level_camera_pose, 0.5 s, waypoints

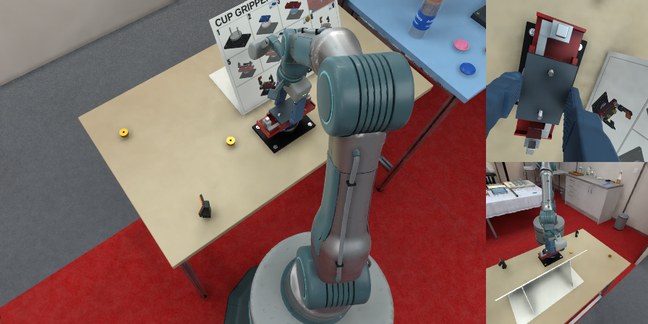R 109 892 637, -7 99 11, -58 -13 80, 56. Base. Camera 991, 0 89 45, 100 0 0
R527723409493599511442487580056 B500500500

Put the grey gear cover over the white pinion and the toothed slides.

R527723409493599510441487580066
